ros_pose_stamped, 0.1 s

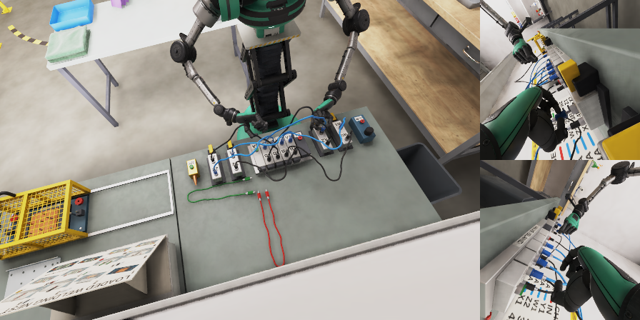R 492 -196 118, 96 23 -17, -23 97 7, 10, tips 17 29 106, 18 65 107, 6 43 74, -10 40 66, -21 39 59. L 535 85 91, 97 -13 -21, 13 99 1, 3, tips 18 -34 106, 18 -58 108, 7 -45 63, -10 -43 55, -22 -42 51. Base. Camera 1037 -351 992, -46 3 -89, 25 96 -9
right_pose: {position: {x: 0.4921, y: -0.1958, z: 0.1179}, orientation: {x: -0.065, y: 0.763, z: 0.100, w: 0.636}}
right_gripper: {position: 0.0100}
right_thumb: {thumb_x: 0.0171, thumb_y: 0.0291, thumb_z: 0.1060}
right_index: {index_x: 0.0179, index_y: 0.0647, index_z: 0.1074}
right_middle: {middle_x: 0.0062, middle_y: 0.0433, middle_z: 0.0743}
right_ring: {ring_x: -0.0097, ring_y: 0.0399, ring_z: 0.0660}
right_little: {little_x: -0.0214, little_y: 0.0388, little_z: 0.0594}
left_pose: {position: {x: 0.5354, y: 0.0853, z: 0.0908}, orientation: {x: 0.055, y: 0.777, z: -0.040, w: 0.625}}
left_gripper: {position: 0.0027}
left_thumb: {thumb_x: 0.0175, thumb_y: -0.0339, thumb_z: 0.1061}
left_index: {index_x: 0.0183, index_y: -0.0578, index_z: 0.1079}
left_middle: {middle_x: 0.0066, middle_y: -0.0454, middle_z: 0.0627}
left_ring: {ring_x: -0.0100, ring_y: -0.0433, ring_z: 0.0554}
left_little: {little_x: -0.0224, little_y: -0.0422, little_z: 0.0509}
base: {forward: 0.0000, left: 0.0000, turn_left: 0.000}

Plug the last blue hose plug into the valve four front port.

right_gripper: {position: 0.0098}
right_thumb: {thumb_x: 0.0170, thumb_y: 0.0291, thumb_z: 0.1060}
right_index: {index_x: 0.0178, index_y: 0.0646, index_z: 0.1074}
right_middle: {middle_x: 0.0062, middle_y: 0.0436, middle_z: 0.0742}
right_ring: {ring_x: -0.0098, ring_y: 0.0403, ring_z: 0.0657}
right_little: {little_x: -0.0213, little_y: 0.0387, little_z: 0.0588}
left_pose: {position: {x: 0.5356, y: 0.0854, z: 0.0864}, orientation: {x: 0.054, y: 0.777, z: -0.040, w: 0.626}}
left_gripper: {position: 0.0005}
left_thumb: {thumb_x: 0.0176, thumb_y: -0.0407, thumb_z: 0.1023}
left_index: {index_x: 0.0194, index_y: -0.0503, index_z: 0.1036}
left_middle: {middle_x: 0.0066, middle_y: -0.0454, middle_z: 0.0626}
left_ring: {ring_x: -0.0101, ring_y: -0.0434, ring_z: 0.0552}
left_little: {little_x: -0.0218, little_y: -0.0422, little_z: 0.0505}
base: {forward: -0.0001, left: -0.0002, turn_left: 0.000}
